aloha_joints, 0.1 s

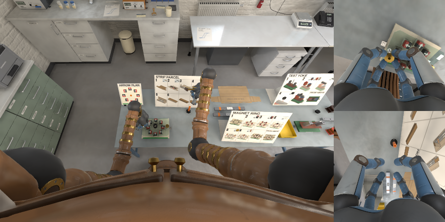R joints -41 18 51 96 -14 -106 32, 626 -237 236, 0 0 -100, 71 -71 0, 46, tips 0 -32 179, 32 0 179, 0 33 179, -32 0 179. L joints -11 -6 5 99 1 -93 166, 488 195 104, -1 0 -100, 94 -35 0, 25, tips 0 22 179, 23 -1 179, -1 -22 179, -22 0 178. Torso joints 742. Base. Head 0 63. Camera 99 0 1106, 45 0 -89, 0 -100 0
[-0.198, -0.106, 0.079, 1.723, 0.013, -1.620, 2.902, 0.13, 0.000, 0.022, 0.179, 0.023, -0.001, 0.179, -0.001, -0.022, 0.179, -0.022, 0.000, 0.178, -0.722, 0.312, 0.897, 1.669, -0.248, -1.858, 0.563, 0.23, 0.000, -0.032, 0.179, 0.032, 0.000, 0.179, 0.000, 0.033, 0.179, -0.032, 0.000, 0.179, 0.742, 0.000, 0.000, 0.000, -0.001, 1.100]

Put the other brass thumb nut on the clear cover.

[-0.198, -0.105, 0.078, 1.714, 0.013, -1.612, 2.903, 0.05, 0.000, 0.014, 0.175, 0.012, 0.000, 0.174, 0.000, -0.010, 0.173, -0.011, 0.001, 0.173, -0.722, 0.312, 0.897, 1.669, -0.248, -1.858, 0.563, 0.23, 0.000, -0.032, 0.178, 0.032, 0.000, 0.179, 0.000, 0.032, 0.178, -0.032, 0.000, 0.179, 0.742, 0.000, 0.000, -0.001, -0.002, 1.100]
